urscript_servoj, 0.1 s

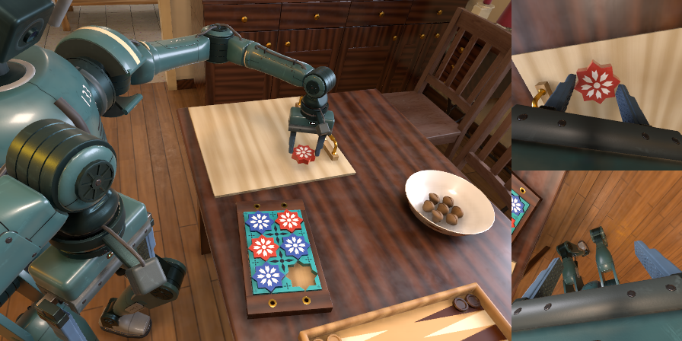R joints 114 55 -78 125 -60 107 -94, 310 -201 290, 0 0 -100, -18 -98 0, 110. L joints 77 65 -78 87 84 -90 -59, 483 412 79, 0 0 -100, -99 -17 0, 62. Torso joints 305. Base. Camera 495 -372 701, -13 72 -68, 97 25 8
servoj([1.9883, 0.9684, -1.3627, 2.1870, -1.0402, 1.8615, -1.6363]) # right
rq_move(0) # right
servoj([1.3400, 1.1319, -1.3593, 1.5115, 1.4730, -1.5677, -1.0286]) # left
rq_move(111) # left
set_torso([0.305])
set_base([0.000, 0.000, 0.0000])

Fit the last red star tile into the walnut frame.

servoj([1.3404, 1.0182, -1.3535, 1.5647, 1.4497, -1.5928, -0.9012]) # left
rq_move(129) # left
set_base([0.000, 0.000, 0.0001])
